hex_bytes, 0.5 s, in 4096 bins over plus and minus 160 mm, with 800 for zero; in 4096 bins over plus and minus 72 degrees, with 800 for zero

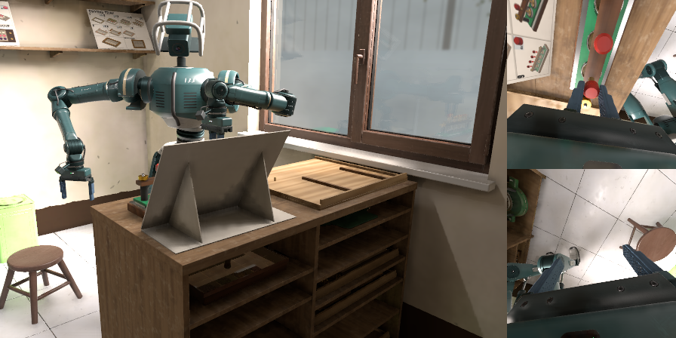R -720 561 1695, 0 100 0, -99 0 13, 110. L -121 305 1432, 0 100 0, -69 0 72, 26. Base. Camera 1244, 0 25 97, 100 -2 0

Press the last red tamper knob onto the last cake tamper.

8008008008008008000007FF7F588C800800800FFF800800800
